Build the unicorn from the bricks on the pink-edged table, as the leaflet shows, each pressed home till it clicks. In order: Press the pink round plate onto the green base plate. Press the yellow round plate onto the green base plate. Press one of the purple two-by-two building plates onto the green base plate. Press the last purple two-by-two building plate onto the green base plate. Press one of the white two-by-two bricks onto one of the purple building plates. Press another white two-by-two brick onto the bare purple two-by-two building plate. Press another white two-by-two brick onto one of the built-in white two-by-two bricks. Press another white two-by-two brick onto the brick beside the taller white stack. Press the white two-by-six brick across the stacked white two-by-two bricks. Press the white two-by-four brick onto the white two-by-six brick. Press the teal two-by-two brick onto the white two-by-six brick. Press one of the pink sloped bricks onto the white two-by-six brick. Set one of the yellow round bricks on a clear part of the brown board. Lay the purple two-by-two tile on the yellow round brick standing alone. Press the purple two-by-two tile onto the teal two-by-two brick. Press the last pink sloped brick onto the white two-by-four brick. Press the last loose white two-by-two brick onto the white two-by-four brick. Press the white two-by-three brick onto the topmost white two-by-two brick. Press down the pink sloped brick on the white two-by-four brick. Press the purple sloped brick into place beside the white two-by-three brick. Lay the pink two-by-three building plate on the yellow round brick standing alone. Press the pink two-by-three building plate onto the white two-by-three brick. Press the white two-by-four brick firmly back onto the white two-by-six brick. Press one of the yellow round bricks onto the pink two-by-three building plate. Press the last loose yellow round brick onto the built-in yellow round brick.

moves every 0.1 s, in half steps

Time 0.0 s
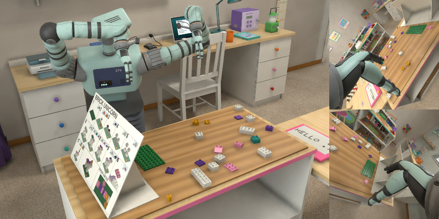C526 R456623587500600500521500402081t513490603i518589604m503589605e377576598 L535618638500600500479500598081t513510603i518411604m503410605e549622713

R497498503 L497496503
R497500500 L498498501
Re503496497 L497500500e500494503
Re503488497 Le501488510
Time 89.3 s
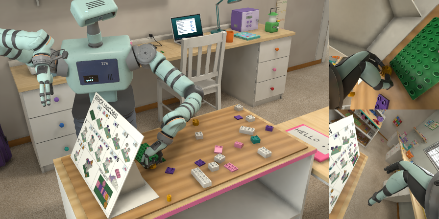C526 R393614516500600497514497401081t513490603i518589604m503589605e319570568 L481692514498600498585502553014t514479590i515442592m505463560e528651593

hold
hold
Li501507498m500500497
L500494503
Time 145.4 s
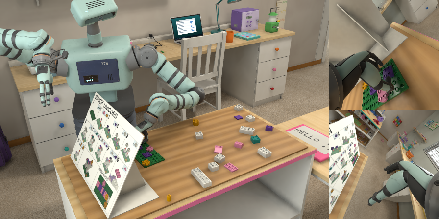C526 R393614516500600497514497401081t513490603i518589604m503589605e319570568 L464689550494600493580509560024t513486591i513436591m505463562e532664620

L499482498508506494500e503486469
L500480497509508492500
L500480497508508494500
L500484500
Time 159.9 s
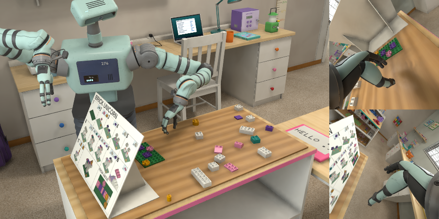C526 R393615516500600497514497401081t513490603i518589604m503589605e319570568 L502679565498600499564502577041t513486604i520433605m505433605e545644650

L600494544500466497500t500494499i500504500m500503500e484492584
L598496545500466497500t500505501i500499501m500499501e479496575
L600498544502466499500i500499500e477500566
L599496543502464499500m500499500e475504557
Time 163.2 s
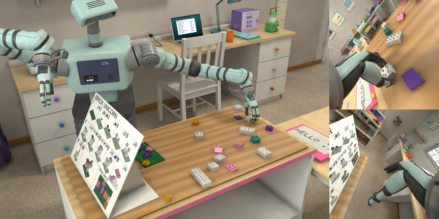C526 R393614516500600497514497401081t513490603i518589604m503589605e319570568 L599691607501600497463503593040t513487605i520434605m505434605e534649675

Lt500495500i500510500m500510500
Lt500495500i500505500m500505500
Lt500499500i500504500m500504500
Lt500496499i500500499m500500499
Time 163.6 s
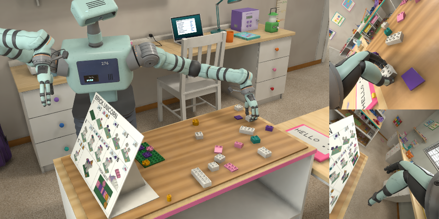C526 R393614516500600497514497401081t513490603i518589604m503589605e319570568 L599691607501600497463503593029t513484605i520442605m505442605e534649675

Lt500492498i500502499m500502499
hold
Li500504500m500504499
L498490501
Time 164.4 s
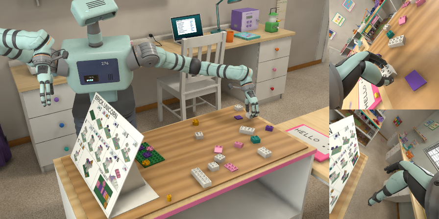C526 R393614516500600497514497401081t513490603i518589604m503589605e319570568 L599685607501600497463503593028t513482604i520442605m506442605e535647676

L498458501
L498468501
L498480501
hold
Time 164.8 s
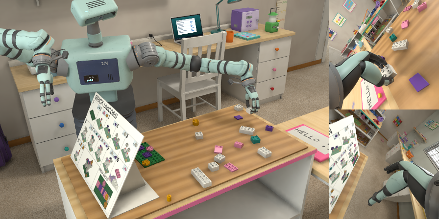C526 R393614516500600497514497401081t513490603i518589604m503589605e319570568 L599680607501600497463503593028t513482604i520442605m506442605e536643677

Lt501493499i499503499
hold
hold
L484494493500502500500
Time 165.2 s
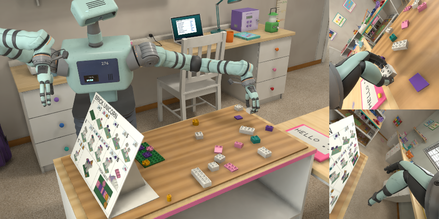C526 R393614516500600497514497401081t513490603i518589604m503589605e319570568 L599680607501600497463503593028t513482604i520442605m506442605e536643677

L465494483500506500500
L440492469500514500500
L421490459500520500500
L410488452500524500500
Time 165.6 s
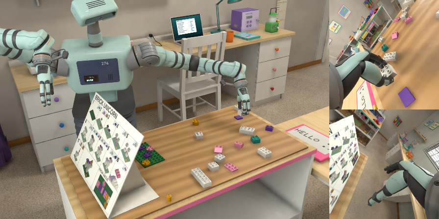C526 R393614516500600497514497401081t513490603i518589604m503589605e319570568 L585679599501600498474503596028t513482604i520442605m506442605e535643679

L407488448498526501500
L405490446498528501500e504504492
L407490448498530501500e507508484
L407490448498534501500
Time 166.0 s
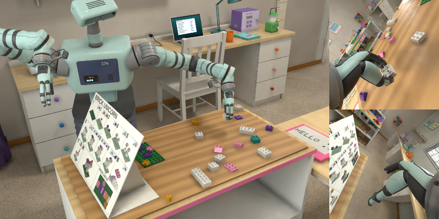C526 R393615516500600497514497401081t513490603i518589604m503589605e319570567 L564678587501600497495503600028t513482604i520442605m506442605e535643678

L404492448498534501500
L404492448500534503500
L404494448500536503500
L405496446498538501500
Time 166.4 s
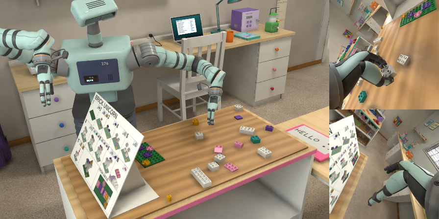C526 R393614516500600497514497401081t513490603i518589604m503589605e319570568 L544677575499600497521503598028t513482604i520442605m506442605e539642671

L407494448498536501500e522504445
L405494449498536501500
L404496448498536501500
L405496446500536503500
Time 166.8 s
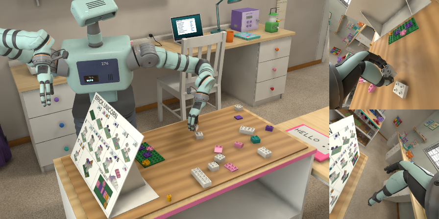C526 R393614516500600497514497401081t513490603i518589604m503589605e319570568 L523678563498600498547503588028t513482604i520442605m506442605e544642658

L405494446500536503500e516506413
L407496448498534501500e507516408
L407496448497532503500e498520405
L404496448497532503500e490526401
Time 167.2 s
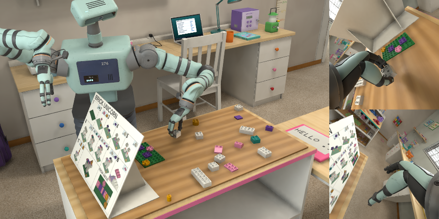C526 R393614516500600497514497401081t513490603i518589604m503589605e319570568 L503678552497600498567503574028t513482604i520442605m506442605e546644639

L404496448498530501500e481530396
L407498448498528501500e471532397
L407502448498526501500e463534400
L416506453498520501500e458532413
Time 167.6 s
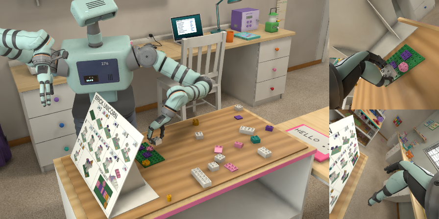C526 R393614516500600497514497401081t513490603i518589604m503589605e319570568 L485679542496600499580504560028t513482604i520442605m506442605e540650617

L432510463498514501500
L457512476497508500500
L478512490497504500500
L492506496
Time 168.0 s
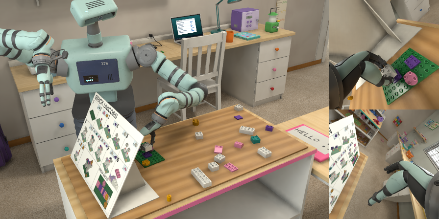C526 R393614516500600497514497401081t513490603i518589604m503589605e319570568 L474682536496600499584504554028t513482604i520442605m506442605e534654607

hold
hold
hold
L498508501500502500500
L497518503497504500500
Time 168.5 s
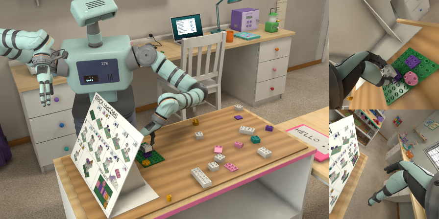C526 R393614516500600497514497401081t513490603i518589604m503589605e319570568 L474683535496600499584504554028t513482604i520442605m506442605e534655607

L498520504
L500516503
L500508500
L500504500
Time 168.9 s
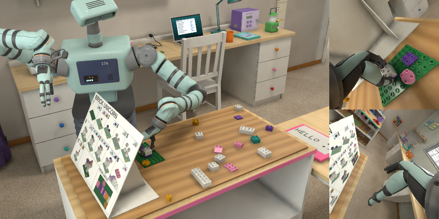C526 R393614516500600497514497401081t513490603i518589604m503589605e319570568 L474687535496600498585505552028t513482604i520442605m506442605e533658609

hold
L500500503
hold
hold
Lt502491499i500505499m499505499
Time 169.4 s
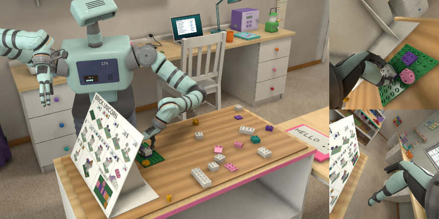C526 R393615516500600497514497401081t513490603i518589604m503589605e319570568 L474688536496600498585505553028t513482604i520442605m506442605e533658609

L498502501t503483496i499509498m499509497
L498506501t503474492i498513496m499513495
L500510503
L500514503t503473491i499513496
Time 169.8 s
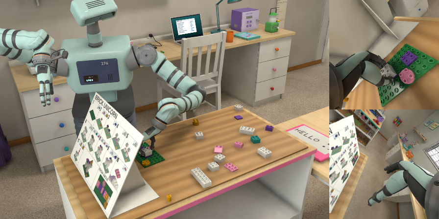C526 R393614516500600497514497401081t513490603i518589604m503589605e319570568 L474688536496600497585505552026t513481604i519443605m505443604e533658609

L500516500
L501512502
hold
hold
L500504503t502480495i498510498m500509497
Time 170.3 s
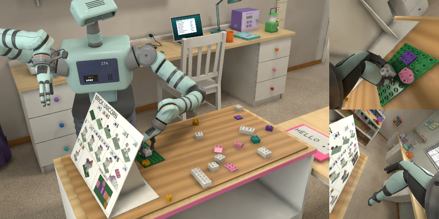C526 R393615516500600497514497401081t513490603i518589604m503589605e319570567 L474689536496600497585505553026t513481604i520443605m505443604e532659609

L500498503t501493499i499503499m500503499
L500494503t500501500i500499500m500499500
L500492503t500501500
L498482501t500502500i501499500m500499500
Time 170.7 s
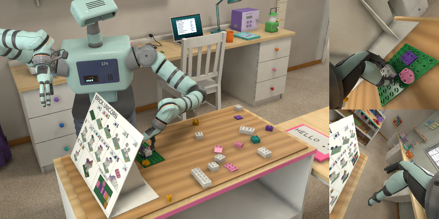C526 R393615516500600497514497401081t513490603i518589604m503589605e319570568 L474688536496600498585505553030t513484604i520441605m505441605e533658609

L501472504t500502500i500498500m500498500
L510462512500498500500t500505500i500494500m500494500
L525456523500494500500t500502500i500497500m500497500e523478518
L549462543500488500500t500503500i500496500m500496500e534474550
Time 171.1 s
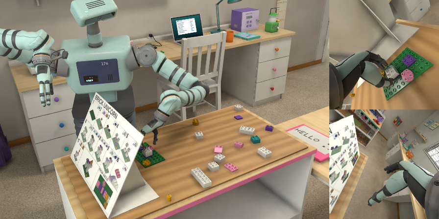C526 R393614516500600497514497401081t513490603i518589604m503589605e319570568 L477681538496600497584505554037t513487604i520437605m505437605e536654611

L570474561500482500500t500501500m500497500e543468582
L578486571502476499500i500498500e541464601
L579492572503474500500e532464606
L580496571503472500500i500499500e522464610
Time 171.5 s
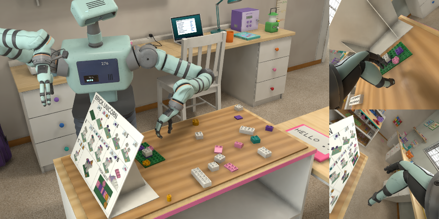C526 R393614516500600497514497401081t513490603i518589604m503589605e319570568 L496677554496600497572505570041t513488604i520435605m505434605e545646632

L580498571502468499500e509468610
L580498571502468499500e496478613
L579498572502466499500e484488608
L579498572502466499500e474496603
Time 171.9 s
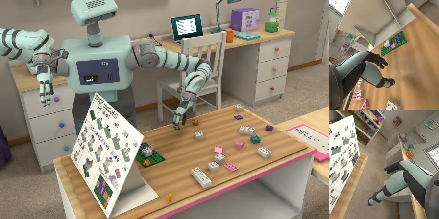C526 R393614516500600497514497401081t513490603i518589604m503589605e319570568 L513677569497600496552505585041t513488604i520434605m505434605e544641658

L582498572502464499500e466500596
L582498572503462497500e461500590
L580498571503462497500e458502580
L580498571502462499500
